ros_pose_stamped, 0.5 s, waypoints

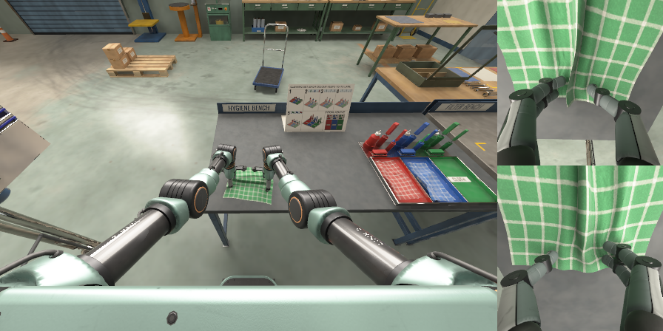R 600 -97 17, 1 1 -100, 100 -1 1, 66, tips 0 -42 145, 12 42 146, -12 41 147. L 605 89 18, 0 -1 -100, -100 1 0, 37, tips 0 19 146, 12 -29 146, -12 -41 147. Base. Head 0 52. Camera 129 0 775, 61 0 -79, 0 -100 0
right_pose: {position: {x: 0.5995, y: -0.0971, z: 0.0171}, orientation: {x: -0.712, y: -0.702, z: -0.007, w: 0.001}}
right_gripper: {position: 0.0663}
right_thumb: {thumb_x: 0.0000, thumb_y: -0.0423, thumb_z: 0.1455}
right_index: {index_x: 0.0115, index_y: 0.0416, index_z: 0.1464}
right_middle: {middle_x: -0.0115, middle_y: 0.0407, middle_z: 0.1467}
left_pose: {position: {x: 0.6050, y: 0.0895, z: 0.0177}, orientation: {x: 0.703, y: -0.712, z: 0.004, w: 0.004}}
left_gripper: {position: 0.0367}
left_thumb: {thumb_x: 0.0000, thumb_y: 0.0191, thumb_z: 0.1463}
left_index: {index_x: 0.0115, index_y: -0.0286, index_z: 0.1465}
left_middle: {middle_x: -0.0115, middle_y: -0.0409, middle_z: 0.1466}
base: {forward: 0.0000, left: 0.0000, turn_left: 0.000}
head: {pan: -0.001, tilt: 0.908}

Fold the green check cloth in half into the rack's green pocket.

right_pose: {position: {x: 0.5978, y: -0.0968, z: 0.0140}, orientation: {x: -0.712, y: -0.702, z: -0.004, w: 0.004}}
right_gripper: {position: 0.0645}
right_thumb: {thumb_x: 0.0000, thumb_y: -0.0426, thumb_z: 0.1455}
right_index: {index_x: 0.0115, index_y: 0.0415, index_z: 0.1466}
right_middle: {middle_x: -0.0115, middle_y: 0.0367, middle_z: 0.1467}
left_pose: {position: {x: 0.6055, y: 0.0894, z: 0.0165}, orientation: {x: 0.702, y: -0.712, z: 0.005, w: 0.004}}
left_gripper: {position: 0.0169}
left_thumb: {thumb_x: 0.0000, thumb_y: 0.0075, thumb_z: 0.1425}
left_index: {index_x: 0.0115, index_y: -0.0203, index_z: 0.1455}
left_middle: {middle_x: -0.0115, middle_y: -0.0325, middle_z: 0.1465}
base: {forward: 0.0002, left: 0.0000, turn_left: 0.000}
head: {pan: -0.001, tilt: 0.910}
